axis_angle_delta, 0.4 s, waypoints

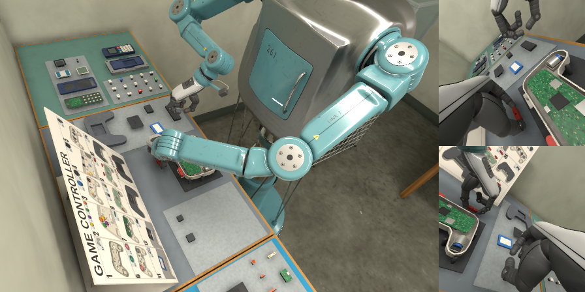R 330 -160 68, 0 0 -100, 95 -32 0, 0, tips 17 36 106, 18 58 108, 7 44 74. L 465 -47 13, 0 0 -100, -5 100 0, 16, tips 15 -26 125, 15 -69 126, 7 -43 74. Base. Camera 687 462 756, -44 -49 -76, -84 52 15

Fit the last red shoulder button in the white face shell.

right position: 0.0 0.0 0.0; gripper: 0.0; thumb: 0.0 0.0 0.0; middle: 0.0 0.0 0.0
left position: 0.0 0.0 0.0; gripper: 0.0; thumb: 0.0 -0.6 -0.2; index: 0.1 0.6 -0.2; middle: 0.0 0.0 -0.3
base: 0.0 0.0 0.0
